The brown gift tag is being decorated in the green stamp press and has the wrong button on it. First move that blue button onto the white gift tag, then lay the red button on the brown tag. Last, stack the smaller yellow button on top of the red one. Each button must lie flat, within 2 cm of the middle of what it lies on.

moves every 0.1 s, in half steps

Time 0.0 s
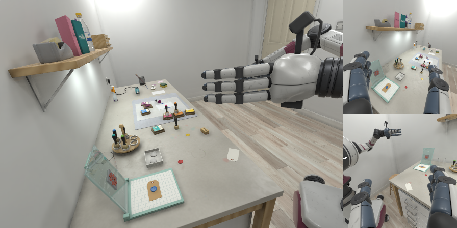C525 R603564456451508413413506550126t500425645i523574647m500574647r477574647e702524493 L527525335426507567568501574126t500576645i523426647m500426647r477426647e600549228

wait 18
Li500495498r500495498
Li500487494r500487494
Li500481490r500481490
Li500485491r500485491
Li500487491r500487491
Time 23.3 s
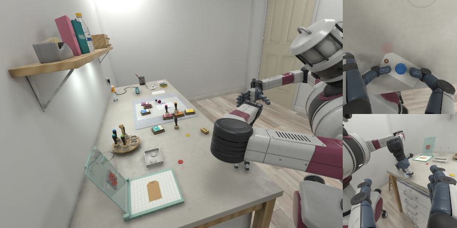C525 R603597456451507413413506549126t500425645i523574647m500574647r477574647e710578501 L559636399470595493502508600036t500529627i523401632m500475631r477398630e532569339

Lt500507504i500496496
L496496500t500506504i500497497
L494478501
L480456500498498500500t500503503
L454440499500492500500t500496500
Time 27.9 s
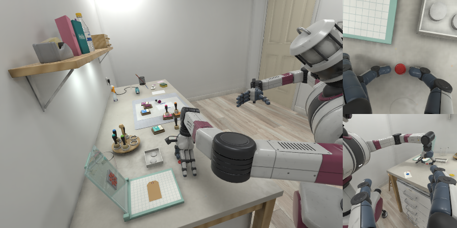C525 R603597456451507413413506549126t500425645i523574647m500574647r477574647e710579501 L496636395473595486467505594035t500527629i523397629m500475631r477398630e530572327

hold
hold
hold
hold
hold
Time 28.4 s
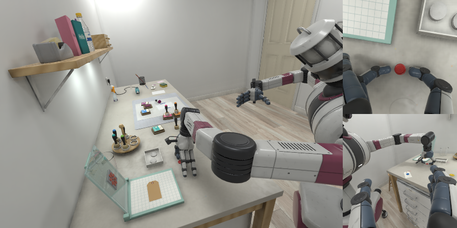C525 R603597456451507413413506549126t500425645i523574647m500574647r477574647e710579501 L496637395473595486467505594035t500527629i523397629m500475631r477398630e530572327

hold
hold
L502502500t500497500m500505499
L504502500
Lt500497500m500505500
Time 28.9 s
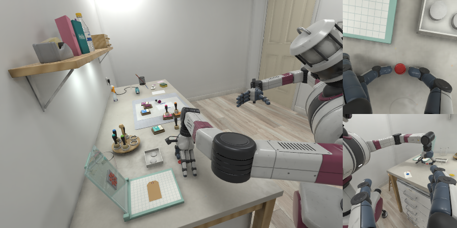C525 R603597456451507413413506549126t500425645i523574647m500574647r477574647e710579501 L496637395473595486467505594030t500526629i523397629m500478630r477398630e530572327

Lt500497500m500505500
L500502500t500497500m500505500
Lt500497500m500505500
Lt500496500m500505500
Lt500496500m500505500
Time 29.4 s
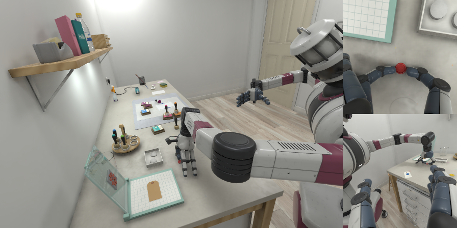C525 R603597456451507413413506549126t500425645i523574647m500574647r477574647e710579501 L496637395473595486467505594019t500522629i523397629m500485630r477398630e530572327

Lt500496500m500505500
Lt500500499i500501501m500503499
Lt500498499i500505505m500504497r500503503
Li500506505r500505504
Lt500498499i500506505r500506505
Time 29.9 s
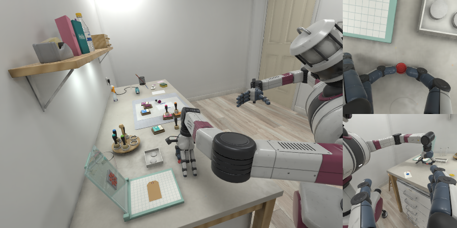C525 R603597456451507413413506549126t500425645i523574647m500574647r477574647e710579501 L496637395473595486468505594018t500521629i523401632m500485631r477400631e530572327

Li500506505r500506505
Li500506505r500506505
hold
L500498500i500501500m500503499r500505504
L500490502t500499499i500498498r500504503
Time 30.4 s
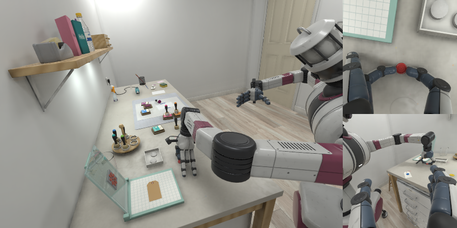C525 R603597456451507413413506549126t500425645i523574647m500574647r477574647e710579501 L496636395474595485467506594018t500522629i523408638m500486630r477402633e530572327

L498482502i500496497m500502499r500502502
L498478500
L498472498t500499500i500494496r500497498
L498466500
L498474502t500498500i500497498m500503499
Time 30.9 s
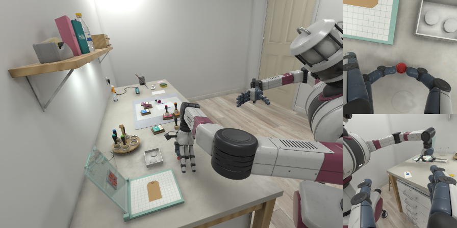C525 R603597456451507413413506549126t500425645i523574647m500574647r477574647e710579501 L496630395473595486468505594018t500522629i523404635m500486630r477404635e530569327

L500488502r500499499
hold
Lr500498498
hold
Li500498498
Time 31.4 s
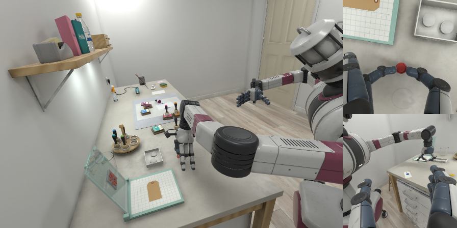C525 R603597456451507413413506549126t500425645i523574647m500574647r477574647e710579501 L496628395473595486467505594018t500522629i523404635m500486631r477406637e530568327

hold
hold
hold
hold
hold
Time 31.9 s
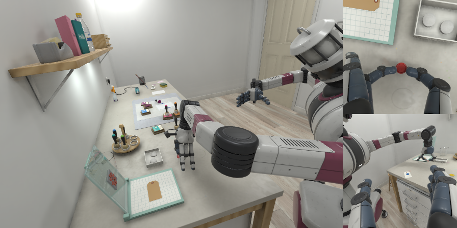C525 R603597456451507413413506549126t500425645i523574647m500574647r477574647e710579501 L496628395473595486467505594018t500522629i523406636m500486631r477407637e530568327

hold
hold
hold
hold
hold
L483488476500504500500
